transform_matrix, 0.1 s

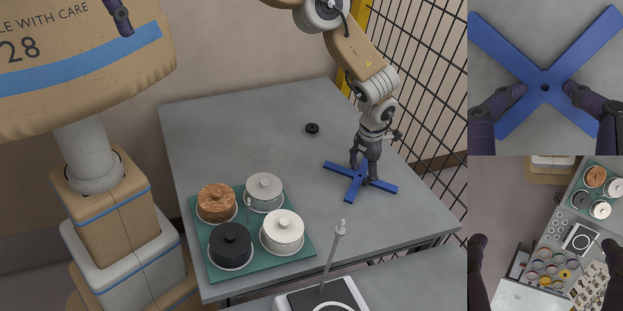R 282 -35 573, 0 0 -100, 0 100 0, 126, tips 0 -74 146, 0 74 147. L 343 585 16, 3 7 -100, 91 -41 0, 37, tips 0 27 146, 0 -27 147. Base. Camera 660 -111 740, -57 45 -69, 63 78 -1
right matrix: -1.000 0.000 -0.002 0.282 0.000 1.000 -0.003 -0.035 0.002 -0.003 -1.000 0.573; gripper: 0.126; thumb: 0.000 -0.074 0.146; index: 0.000 0.074 0.147
left matrix: 0.414 0.910 0.027 0.343 0.907 -0.415 0.066 0.585 0.072 -0.003 -0.997 0.016; gripper: 0.037; thumb: 0.000 0.027 0.146; index: 0.000 -0.027 0.147
base: 0.000 0.000 0.000

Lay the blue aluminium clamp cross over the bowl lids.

right matrix: -1.000 0.000 -0.001 0.282 0.000 1.000 -0.001 -0.035 0.001 -0.001 -1.000 0.573
left matrix: 0.414 0.910 0.028 0.344 0.907 -0.415 0.066 0.585 0.071 -0.002 -0.997 0.017; gripper: 0.020; thumb: 0.000 0.016 0.144; index: 0.000 -0.010 0.142
